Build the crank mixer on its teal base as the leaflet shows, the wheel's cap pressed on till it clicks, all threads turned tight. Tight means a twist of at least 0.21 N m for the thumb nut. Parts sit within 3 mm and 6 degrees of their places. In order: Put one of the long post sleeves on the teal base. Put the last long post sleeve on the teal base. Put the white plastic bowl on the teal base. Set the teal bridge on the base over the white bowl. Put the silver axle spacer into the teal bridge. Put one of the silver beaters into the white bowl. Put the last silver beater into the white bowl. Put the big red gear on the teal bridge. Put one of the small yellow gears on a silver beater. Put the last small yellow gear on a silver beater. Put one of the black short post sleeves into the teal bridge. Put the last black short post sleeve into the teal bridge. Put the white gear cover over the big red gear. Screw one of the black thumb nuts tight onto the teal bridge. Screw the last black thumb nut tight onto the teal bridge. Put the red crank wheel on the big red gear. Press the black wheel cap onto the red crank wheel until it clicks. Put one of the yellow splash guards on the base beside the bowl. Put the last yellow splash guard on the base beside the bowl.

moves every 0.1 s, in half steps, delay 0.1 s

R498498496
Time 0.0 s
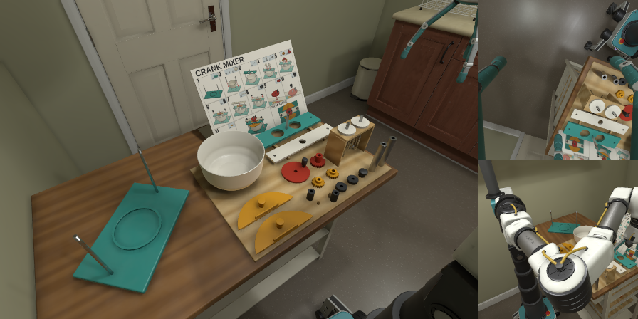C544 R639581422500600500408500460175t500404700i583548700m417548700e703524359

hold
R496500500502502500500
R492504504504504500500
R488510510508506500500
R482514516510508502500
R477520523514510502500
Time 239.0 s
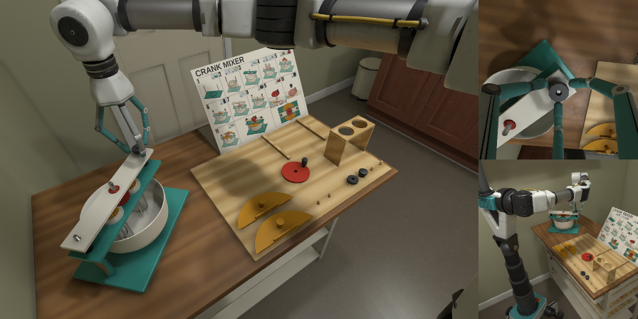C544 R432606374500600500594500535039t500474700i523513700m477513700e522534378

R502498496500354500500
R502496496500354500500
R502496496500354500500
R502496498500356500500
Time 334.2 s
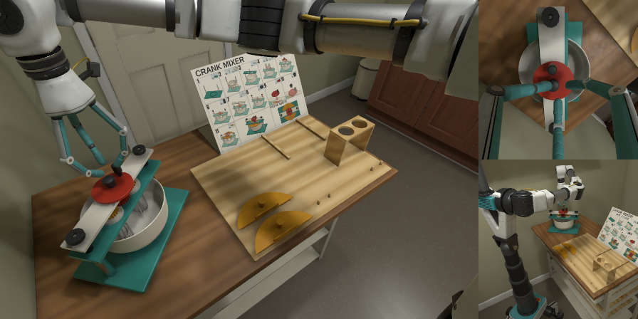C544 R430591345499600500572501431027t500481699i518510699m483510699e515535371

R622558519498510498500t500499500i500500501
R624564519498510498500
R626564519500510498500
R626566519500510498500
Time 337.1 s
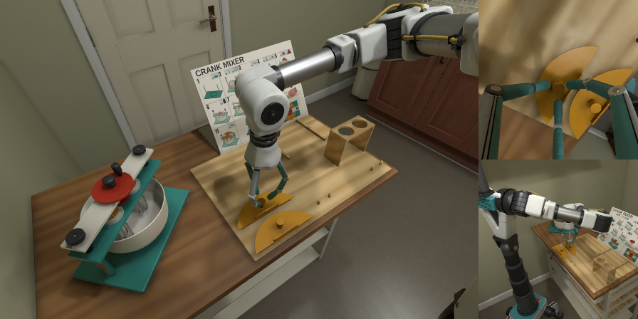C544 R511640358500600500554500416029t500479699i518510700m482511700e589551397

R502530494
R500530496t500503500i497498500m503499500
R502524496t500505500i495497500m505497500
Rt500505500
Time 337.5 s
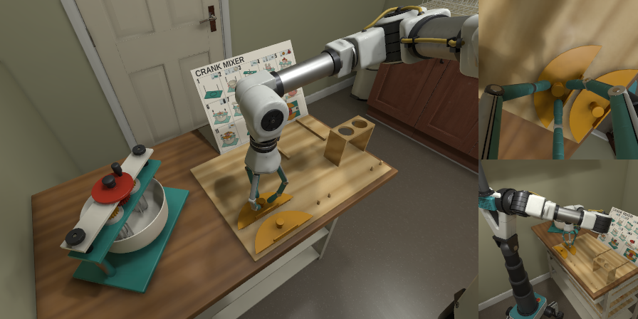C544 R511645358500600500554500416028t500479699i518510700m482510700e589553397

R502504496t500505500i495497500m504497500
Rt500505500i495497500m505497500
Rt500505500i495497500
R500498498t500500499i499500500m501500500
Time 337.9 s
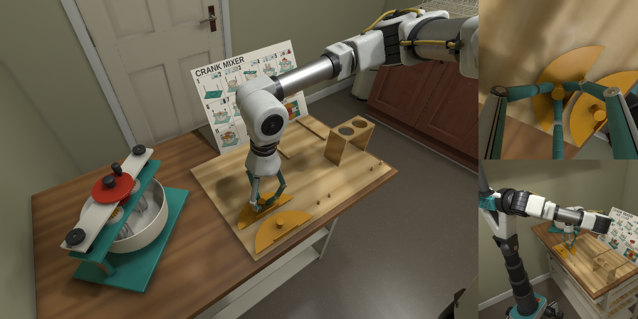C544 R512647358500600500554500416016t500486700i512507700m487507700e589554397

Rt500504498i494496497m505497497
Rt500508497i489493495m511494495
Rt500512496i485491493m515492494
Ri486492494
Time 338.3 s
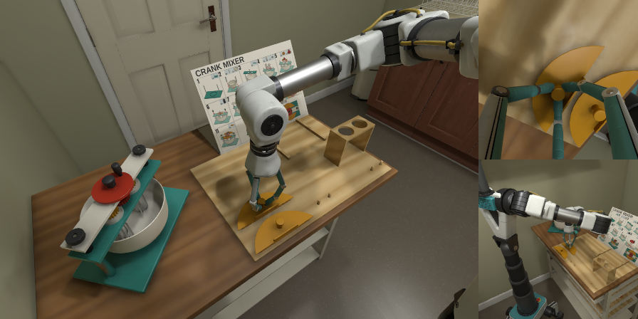C544 R511647358500600500554500416012t500487699i510506699m489506699e589554397

Rt500510497
hold
R502484496
R502462496
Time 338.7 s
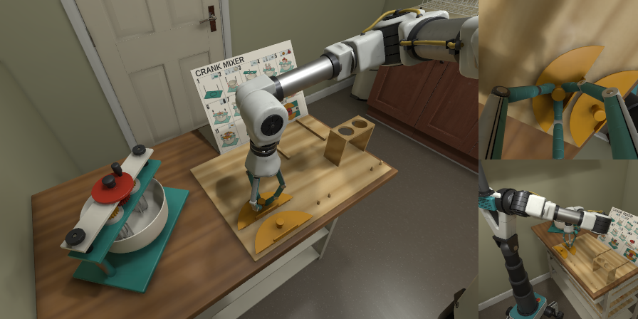C544 R511647358500600500554500416011t500488699i510506699m489506699e589554397

R498428496
R492396496500498500500
R478378495500494498500
R458376493500490498500e462468509
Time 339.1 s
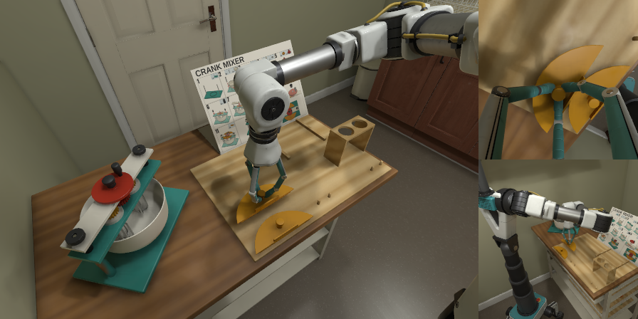C544 R511635358499600500554500416011t500488699i510506699m489506699e589551397

R434384490500484498500
R412396488500480500500
R400406484500476500500
R392412485500474500500
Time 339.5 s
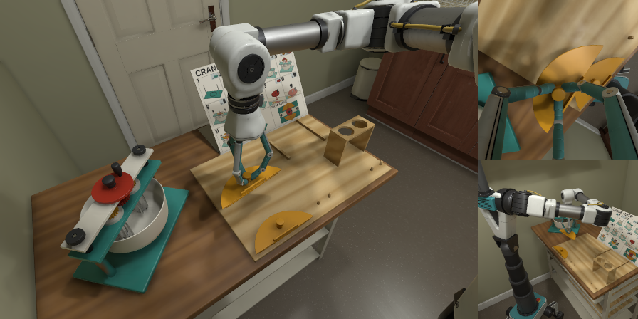C544 R500616357500600500562500421011t500488699i510506699m489506699e580547399

R392416485502474500500
R390418485502474500500
R390420483502474500500
R386424483500472500500
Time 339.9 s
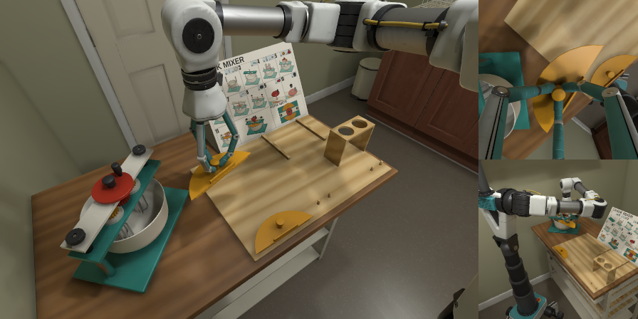C544 R481603355500600500573500431011t500488699i510506699m489506699e561545396

R382432483500472502500e399448468
R378440483500472502500e401446462
R376448485502472502500t500509497i485493494m513491494e401448454
R372458483502472502500e401462444
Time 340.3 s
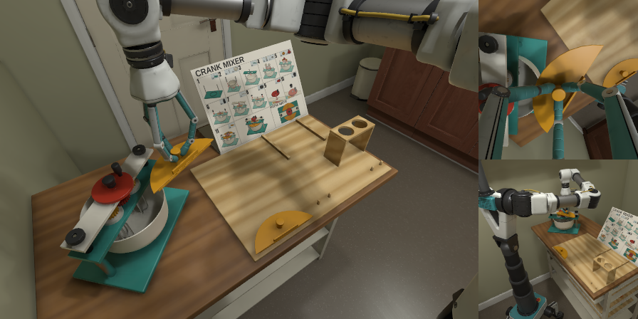C544 R458591353501600499584499446011t500488699i510506699m489506699e537536388

R368470483502472502500
R366482481500474502500
R366488481500474502500
R366496481502474502500
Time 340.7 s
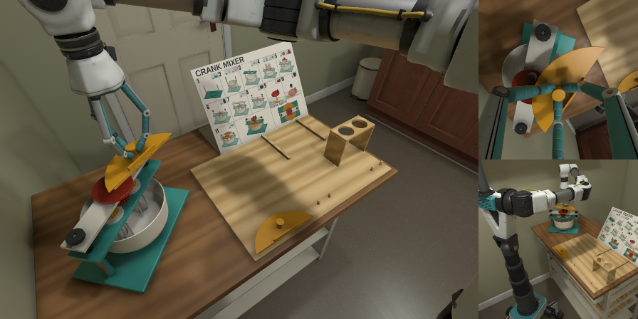C544 R439587351501600499591499458011t500488699i510506699m489506699e523532380

R368500483502474502500
R372502483502474504500i486492494m514493494
R386508485502478504500
R412522488502482504500
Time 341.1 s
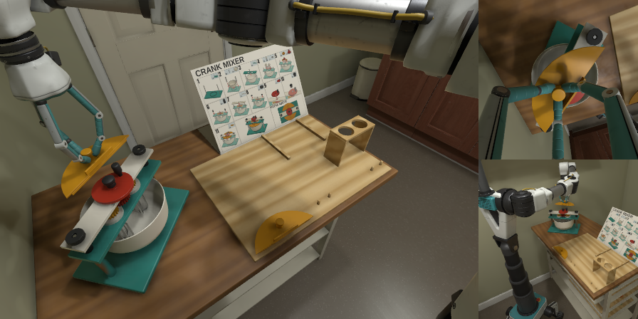C544 R416588349501600499596498472011t500488699i510506699m489506699e506527362

R444548491
R472582497502494502500
R494606498
R506612498
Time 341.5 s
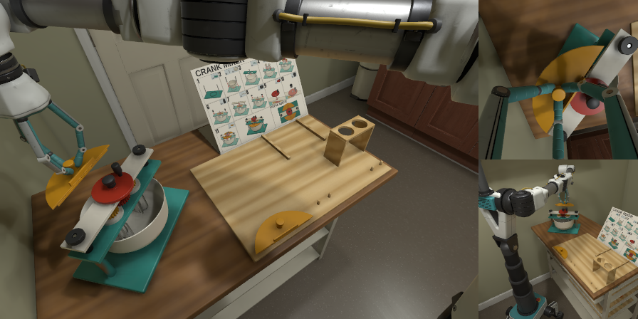C544 R406599348501600500598499479011t500488699i510506699m489506699e496528344

R514600496
R518580494
R518556494
R514530496500500502500
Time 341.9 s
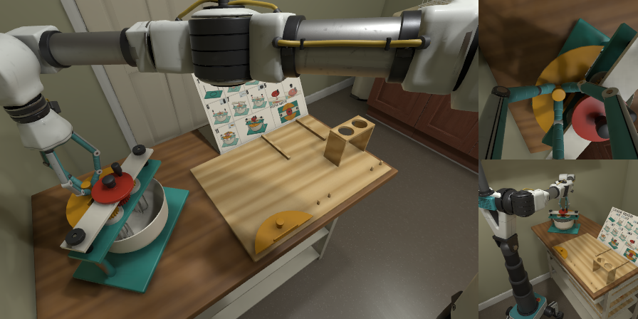C544 R408613348501600500598499479011t500488699i510506699m489506699e497535346

R508512496
hold
hold
hold
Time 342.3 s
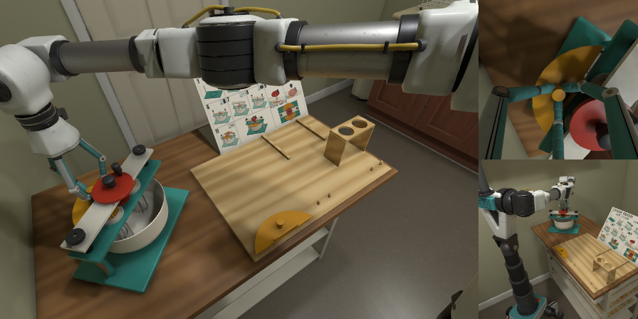C544 R409616348500600500598500479011t500488699i510506699m489506699e499538349

hold
hold
R504496496
R506496496
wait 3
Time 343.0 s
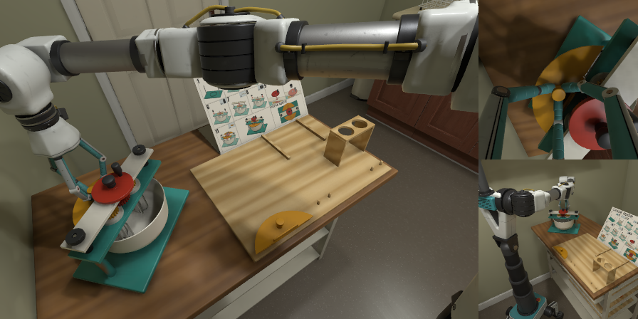C544 R409616348500600500598500479011t500488699i510506699m489506699e499538349

R502498496
R502502496500500498500
R502506496500502496500
R504508494500502492500
R506510494500502492500
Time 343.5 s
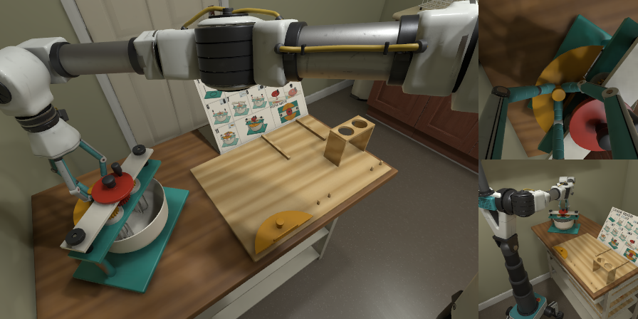C544 R409617348501600499598498478011t500488699i510506699m489506699e498538348

R508510494500502494500
R506510496500502496500
R504510498
R502508498
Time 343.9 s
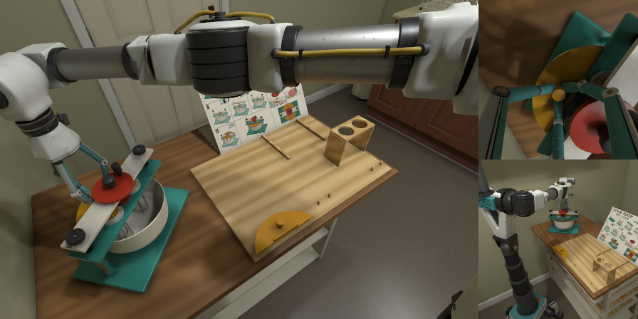C544 R410619347505600499597495477011t500488699i510506699m489506699e496538343

R502504498t500505499i491496497m509495497
Rt500501500i498499500m501499500
R502498496t500499500i501500500m499500500
Rt500499500i501501500m499501500
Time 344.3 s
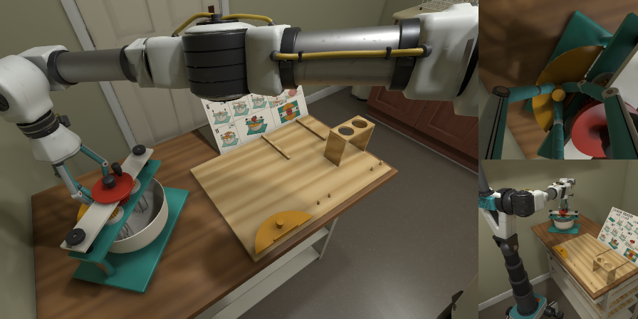C544 R410620347505600499597494477013t500487699i511506700m488507699e495538341

Rt500498499i502501499m499501499
Rt500497500i502501500m498501500
Rt500494500i507504500m495503500
Rt500494501i506503500
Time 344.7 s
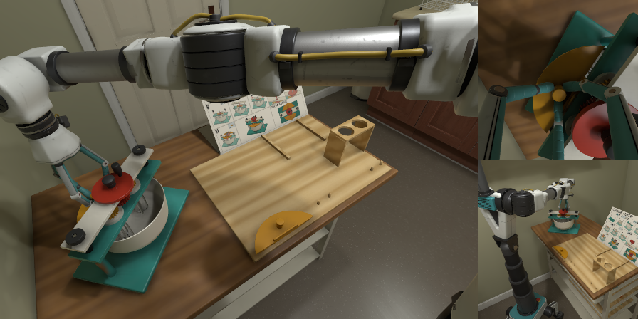C544 R409621347505600499597494477020t500484699i514508699m486508699e495538340

Rm496502500
hold
Rt500499500
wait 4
R506498498
hold
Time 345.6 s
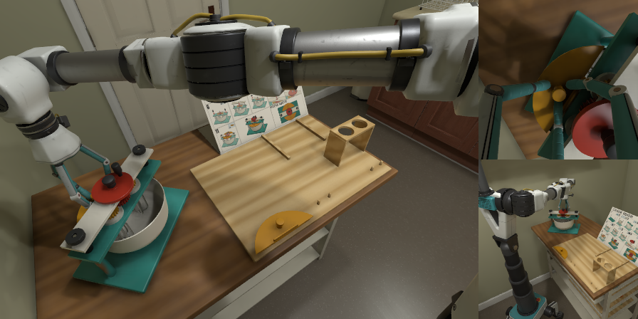C544 R409621347505600499597495477029t500479699i518511699m482510699e495538340

hold
hold
hold
R504470496
R506440496
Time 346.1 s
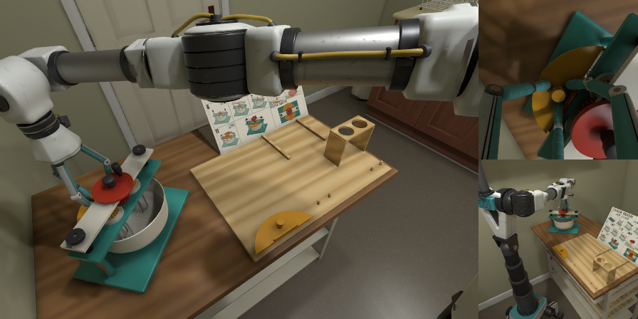C544 R410621348505600499597494477029t500479699i518511699m482510699e495538341

R504400496
R508378496500498500500
R522374495500494500500
R542388493500488500500
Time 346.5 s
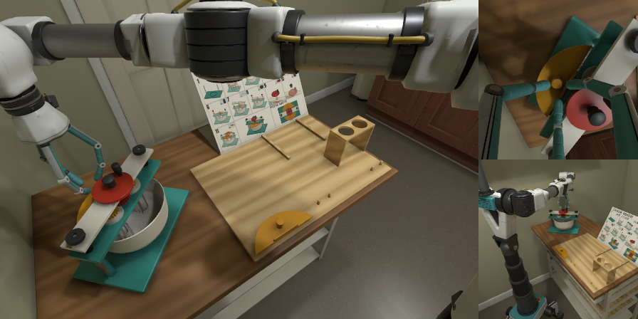C544 R410603347505600499597495478029t500479699i518511699m482510699e497530346

R576422494498478500500
R602454496498470500500
R624480495498462500500
R638496493498456500500
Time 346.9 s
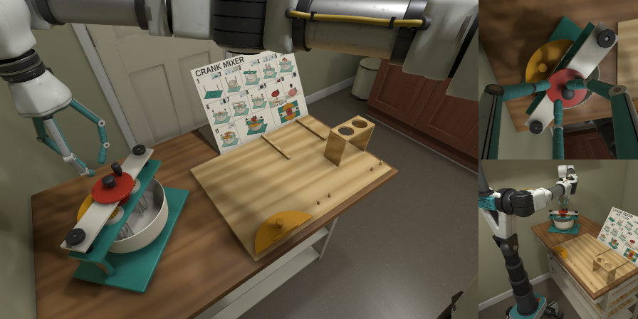C544 R424592347504600500600496493029t500479699i518511699m482510699e509530365

R646510491498454500500e600542602
R646522489498452500500e602544590
R642536489498454500500e604542580
R638546491498454498500
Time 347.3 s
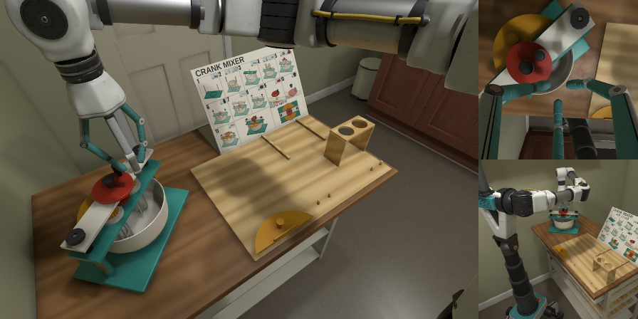C544 R445594346502600501599498516029t500479699i518511699m482510699e522535378

R638552491498454498500
R638554491498452498500
R638554489498452498500
R636552491498454500500
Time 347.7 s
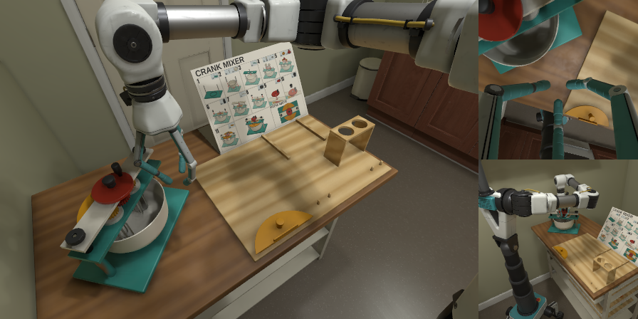C544 R468603344502600501591498542029t500479699i518511699m482510699e539540389

R636552491498454500500
R636552491498454500500
R636550491498454500500
R636550491500454500500
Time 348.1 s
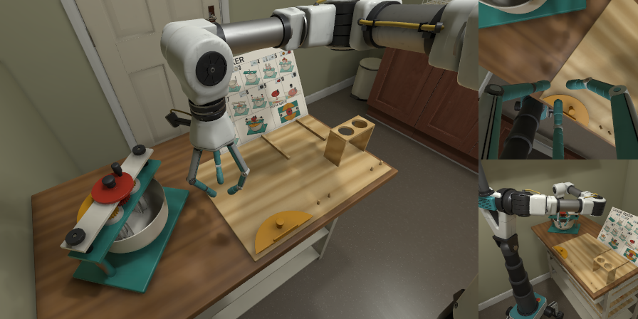C544 R490612343501600501576499565029t500479699i518511699m482510699e557544396

R634554491500456500500
R630560491500456500500
R616576491498462500500
R596594494498468500500
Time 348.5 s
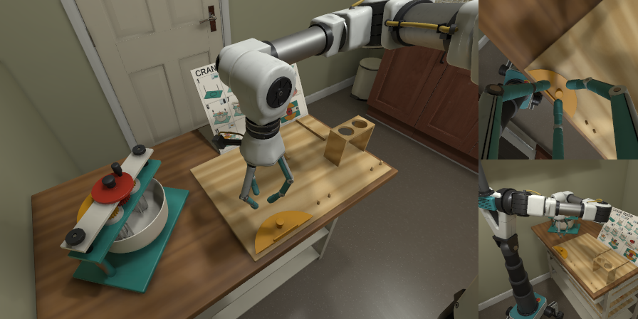C544 R512622342500600501557500582029t500479699i518511699m482510699e576545399

R564598494500478500500
R536588495500488498500
R514560496
R506532498500498500500
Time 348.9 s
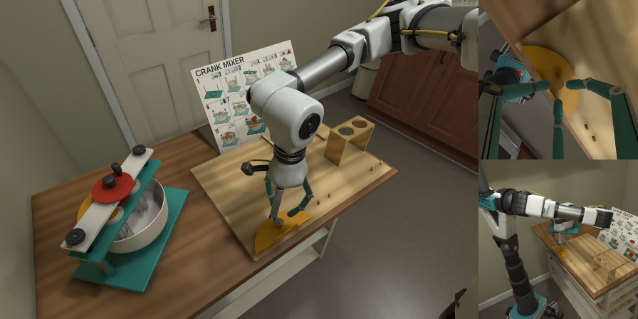C544 R523639341500600500547500588029t500479699i518511699m482510699e587548398

R502510498
hold
hold
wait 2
R500498496
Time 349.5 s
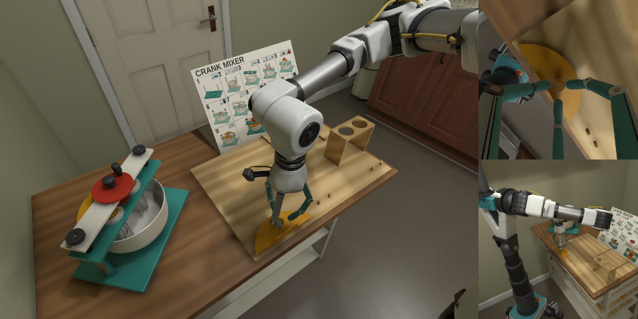C544 R523640341500600500546500589029t500479699i518511699m482510699e588549398

R496498496
hold
hold
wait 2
R500508500
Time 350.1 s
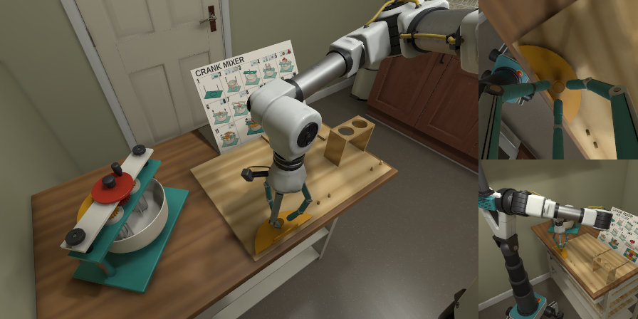C544 R522640341500600500546500589029t500479699i518511699m482510699e587549398

R500520500
R502532500e502500500
R502532498t500502500i498499500m502499500e502504498
R500524498t500504500i496498500m504498500e504502500
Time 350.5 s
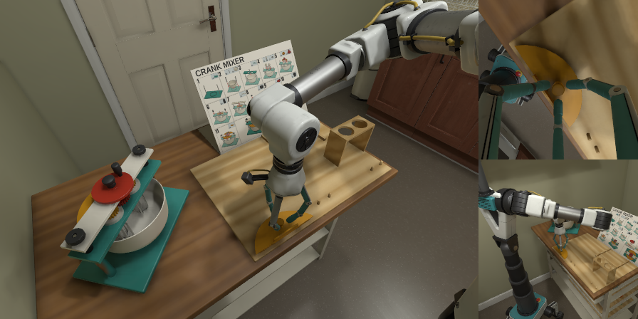C544 R522645342500600500546500589029t500479699i518510699m482510699e587550398

Rt500504500
R500504496500500500500t500504500i496498500m504498500
Rt500504500i496498500m503498500
Rt500504500i496498500m503498500
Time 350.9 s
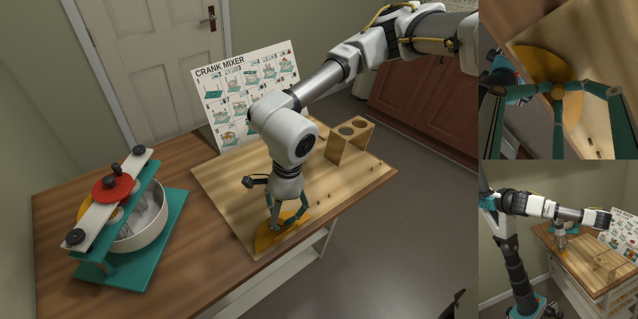C544 R522647341500600500546500589018t500485699i513508699m487508699e586551398

Rt500504500i496498500m503498500
R502498498t500499500i496497500m504498500
Rt500501500i499499500m501499500
Rt500506498i494496497m506497497
Rt500511496i489494495m510494495
Rt500512496i486492494m513493495
